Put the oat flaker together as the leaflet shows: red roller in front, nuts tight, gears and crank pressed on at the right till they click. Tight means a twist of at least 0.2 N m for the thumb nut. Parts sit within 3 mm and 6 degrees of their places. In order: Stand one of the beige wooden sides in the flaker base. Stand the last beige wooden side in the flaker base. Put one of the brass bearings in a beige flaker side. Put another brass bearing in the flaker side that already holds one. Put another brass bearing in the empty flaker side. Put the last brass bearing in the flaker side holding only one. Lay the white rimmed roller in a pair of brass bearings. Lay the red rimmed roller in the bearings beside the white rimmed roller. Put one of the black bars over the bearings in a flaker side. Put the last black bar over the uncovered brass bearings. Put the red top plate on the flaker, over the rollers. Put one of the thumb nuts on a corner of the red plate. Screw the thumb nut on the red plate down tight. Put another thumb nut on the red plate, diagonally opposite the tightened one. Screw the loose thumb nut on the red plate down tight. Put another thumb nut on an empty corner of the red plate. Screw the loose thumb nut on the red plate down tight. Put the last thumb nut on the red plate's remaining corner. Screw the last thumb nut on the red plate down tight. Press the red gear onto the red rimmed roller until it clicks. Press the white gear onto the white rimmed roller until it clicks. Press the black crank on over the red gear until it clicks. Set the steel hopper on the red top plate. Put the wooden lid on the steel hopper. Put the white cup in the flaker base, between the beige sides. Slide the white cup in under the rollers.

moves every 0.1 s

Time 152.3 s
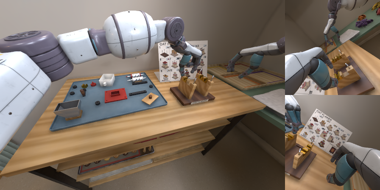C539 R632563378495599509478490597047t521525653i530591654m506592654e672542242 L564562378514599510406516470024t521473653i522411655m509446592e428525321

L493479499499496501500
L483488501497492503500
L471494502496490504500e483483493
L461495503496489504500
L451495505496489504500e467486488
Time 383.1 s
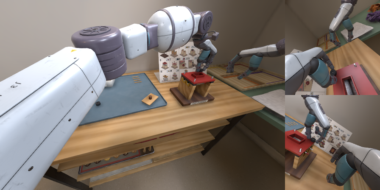C539 R632565378494599510478489597045t522525653i529590655m506591654e673541241 L590564392500600500409500458013t520465653i524418655m509445588e473523320

Lt503490498i500510498
Lt500490498i501511498
Lt499491498
Lt498491498i503509498
Lt496490499i504510498
Lt495489499i505510498
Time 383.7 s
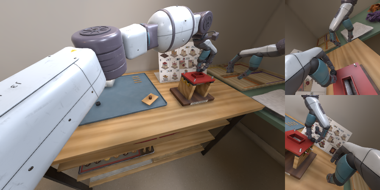C539 R632565378494599510478489597045t522525653i529590655m506591654e673541241 L590564392500600500409500458008t519462653i526421655m509445588e473523320

Lt495488499i506512498
Lt495487498i505512497
Lt496487498i504513497
Lt498487498i502513497
Lt496496500i503504500
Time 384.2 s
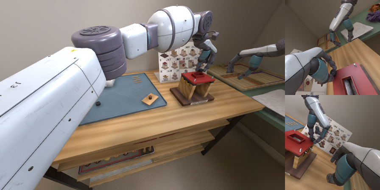C539 R632565378494599510478489597045t522525653i529590655m506591654e673541241 L590564392500600500409500458000t507456653i536426655m509445588e473523320

Lt496499500i504501500
Lt496501500i505499500
Lt498503500i502497500
Lt505507500i496493500
Lt512509500i488491500
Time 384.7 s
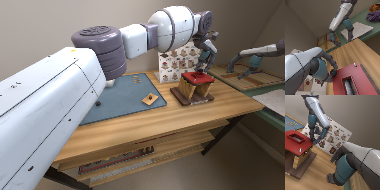C539 R632565378494599510478489597045t522525653i529590655m506591654e673541241 L590564392500600500409500458003t504458654i540424655m509445588e473523320

Lt516509500i484492500
Lt513505499i488497499
Lt508498499i494503499
Lt503492498i498509498
Lt501489498i500511498
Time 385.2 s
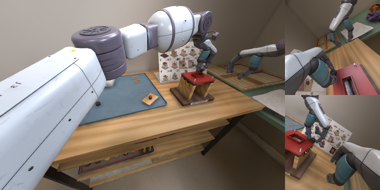C539 R632565378494599510478489597045t522525653i529590655m506591654e673541241 L590564392500600500409500458010t521463653i524420655m509445588e473523320

Lt499491499i501510499
Lt498491499i503509499
Lt497491498i504510498
Lt495490498i505510497
Lt495489498i506511497
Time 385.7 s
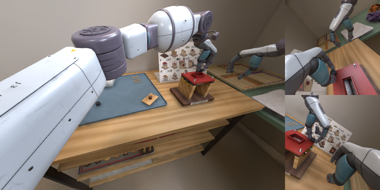C539 R632565378494599510478489597045t522525653i529590655m506591654e673541241 L590564392500600500409500458008t516461653i528422655m509445588e473523320

Lt495487498i506512497
Lt496486499i505512498
Lt498487499i503513498
Lt500487499
Lt496498499i503502499
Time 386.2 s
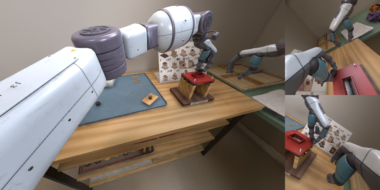C539 R632564378494599510478489597045t522525653i529590655m506591654e673541241 L590564392500600500409500458000t507455654i538428656m509445588e473523320

Lt495500499i504499499
Lt496502500i503498500
Lt501505500i498494500
Lt509509500i491491500
Lt516509500i486491500
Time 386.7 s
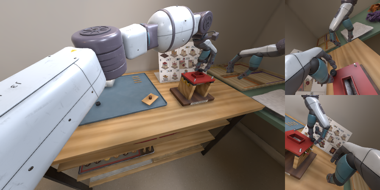C539 R632565378494599510478489597045t522525653i529590655m506591654e673541241 L590564392500600500409500458009t509461654i535420655m509445588e473523320

Lt515507500i486494500
Lt510501499i492501499
Lt505494499i497507499
Lt502489498i500511499
Lt499490498i501511498
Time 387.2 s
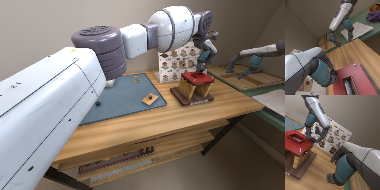C539 R632565378494599510478489597045t522525653i529590655m506591654e673541241 L590564392500600500409500458010t521463653i524420655m509445588e473523320

hold
Lt497490498i503510498
Lt496490498i504510498
Lt495488498i506511498
Lt495487498i506512497
Lt495486498i505513497
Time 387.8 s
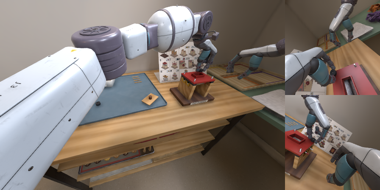C539 R632564378494599510478489597045t522525653i529590655m506591654e673541241 L590564392500600500409500458007t514461653i531422656m509445588e473523321

Lt497486498i503513497
Lt499487499i502512498
Lt496496500i503503500
L500501501t496500500i504500500
Lt495502500i504498500
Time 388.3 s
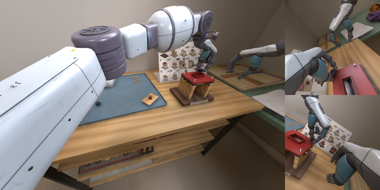C539 R632564378494599510478489597045t522525653i529590655m506591654e673541241 L590564392500600500409500458000t505455653i539427655m509445588e473523321

Lt499504500i501496500
Lt506507500i495492500
Lt514509500i488491500
Lt516508500i485493500
Lt512504499i489498499
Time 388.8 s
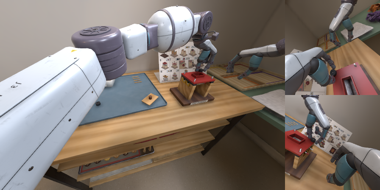C539 R632564378494599510478489597045t522525653i529590655m506591654e673541241 L590564392500600500409500458013t515464654i529418655m509445588e473523320

Lt506497499i494505499
Lt503491498i499510498
Lt501489499i500511499
Lt499491498i501509498
Lt498491498i503509498
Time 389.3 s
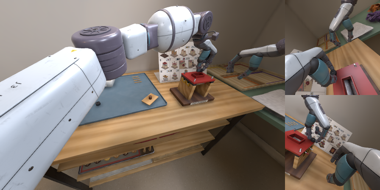C539 R632565378494599510478489597045t522525653i529590655m506591654e673541241 L590564392500600500409500458009t521462653i523421655m509445588e473523320

Lt497491498i505510498
Lt496490499i506510498
Lt495489499i505511498
Lt496488498i505512497
Lt497487498i504512497
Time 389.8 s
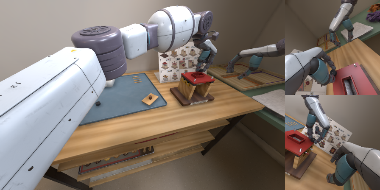C539 R632564378494599510478489597045t522525653i529590655m506591654e673541241 L590564392500600500409500458005t512459654i532424655m509445588e473523321

Lt498487498i503512497
Lt500488499
Lt495498500i503501500
Lt495501500i505498500
Lt497503500i503497500
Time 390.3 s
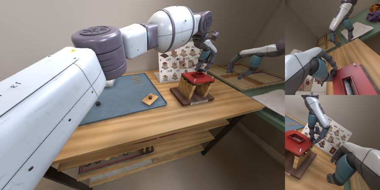C539 R632565378494599510478489597045t522525653i529590655m506591654e673541241 L590564392500600500409500458000t504455653i540428655m509445588e473523320

Lt503507500i498493500
Lt511509500i490491500
Lt516509500i485492500
Lt514505500i486496500
Lt508499499i492502499
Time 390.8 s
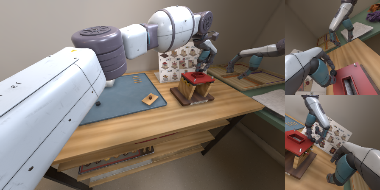C539 R632564378494599510478489597045t522525653i529590655m506591654e673541241 L590564392500600500409500458014t518465654i527417655m509445588e473523320

Lt504493499i498508499
Lt502489498i500511498
Lt499491499i501510499
Lt498491498i502509498
Lt497491498i503509498
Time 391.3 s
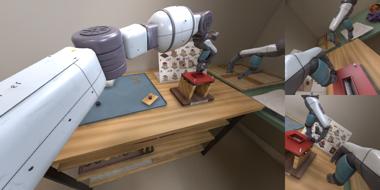C539 R632564378494599510478489597045t522525653i529590655m506591654e673541241 L590564392500600500409500458009t520462653i524421655m509445588e473523320

Lt496490498i505510498
Lt495489498i506511498
Lt495488498i506511497
Lt496487498i505512497
Lt497486498i503513497
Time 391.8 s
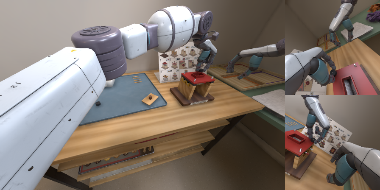C539 R632564378494599510478489597045t522525653i529590655m506591654e673541241 L590564392500600500409500458005t511459653i534424655m509445588e473523320

Lt499486499i501512498
Lt496496500i503503500
Lt495499500i504499500
Lt496501500i504498500
Lt500504500i500495500
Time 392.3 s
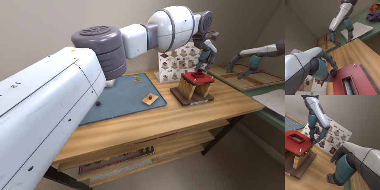C539 R632565378494599510478489597045t522525653i529590655m506591654e673541241 L590564392500600500409500458000t503456654i541427655m509445588e473523320

Lt508508500i493492500
Lt515509500i487491500
Lt516508499i485493499
Lt511502499i490499499
Lt505495499i495506499
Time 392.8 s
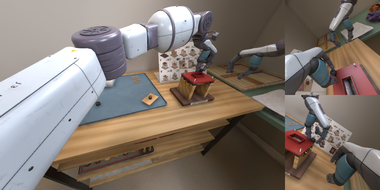C539 R632564378494599510478489597045t522525653i529590655m506591654e673541241 L590564392500600500409500458014t520466653i525417655m509445588e473523320

Lt502490499i499511499
Lt499489498i501511498
Li502510498
Lt498490498i503510498
Lt497490498i505510498
